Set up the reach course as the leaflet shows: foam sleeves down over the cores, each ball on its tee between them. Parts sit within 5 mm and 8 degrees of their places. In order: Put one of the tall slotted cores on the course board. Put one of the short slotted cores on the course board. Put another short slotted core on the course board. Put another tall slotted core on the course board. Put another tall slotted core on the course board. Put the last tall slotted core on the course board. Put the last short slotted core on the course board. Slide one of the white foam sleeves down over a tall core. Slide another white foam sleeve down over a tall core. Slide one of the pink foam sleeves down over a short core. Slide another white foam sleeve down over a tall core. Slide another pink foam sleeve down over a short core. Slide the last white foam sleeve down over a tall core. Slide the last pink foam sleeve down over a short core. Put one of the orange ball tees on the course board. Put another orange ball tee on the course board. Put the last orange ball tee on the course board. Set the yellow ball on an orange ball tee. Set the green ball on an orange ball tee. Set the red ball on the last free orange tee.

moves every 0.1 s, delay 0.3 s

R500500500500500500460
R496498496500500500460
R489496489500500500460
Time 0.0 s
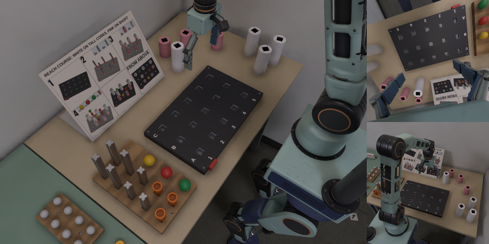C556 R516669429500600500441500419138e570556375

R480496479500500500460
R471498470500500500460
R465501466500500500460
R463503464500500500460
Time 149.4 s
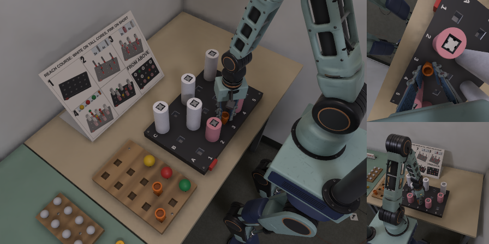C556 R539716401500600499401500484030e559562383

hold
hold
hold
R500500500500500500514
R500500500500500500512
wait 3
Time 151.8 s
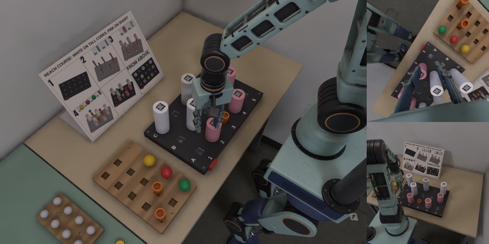C556 R517683364500600500404500472045e579550357

R472511454499496501500
R472513455499496501500
R473514456499497501500
R473515456499497501500
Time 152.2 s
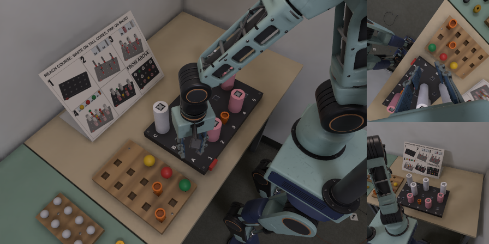C556 R504686344500600500406500467045e566554354

R474518456500496501500
R474520458500496501500
R478522464499497501500
R482524471499497501500
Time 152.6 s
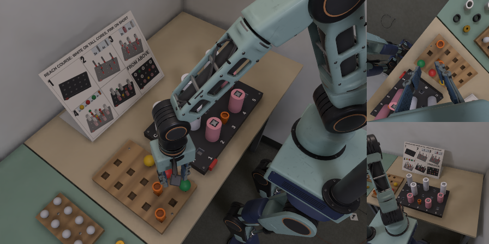C556 R493694324500600500408500462045e551562348

R489521483
R496517494
R500511500
R500506501
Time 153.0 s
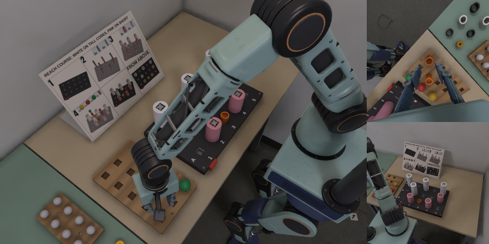C556 R485703312500600500409500458045e540570340

hold
hold
hold
R500505500
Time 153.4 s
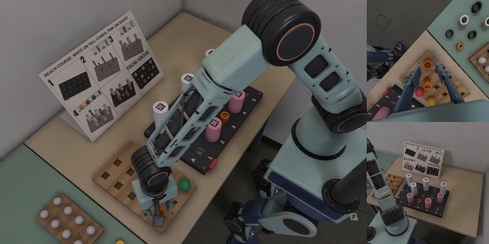C556 R485707312500600499409499458045e538572340

R501512500
R501517500
R500520500
R500517500
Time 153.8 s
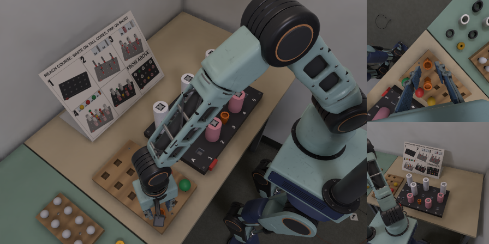C556 R485709312500600499409499458045e537573339

R500512500
R500506500500500500500
R500502500
hold
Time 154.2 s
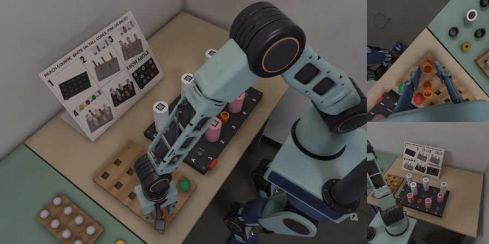C556 R485716312500600499409499458045e533577338

R500500500500500500460
R500500500500500500460
R500500500500500500460
R500500500500500500460
hold
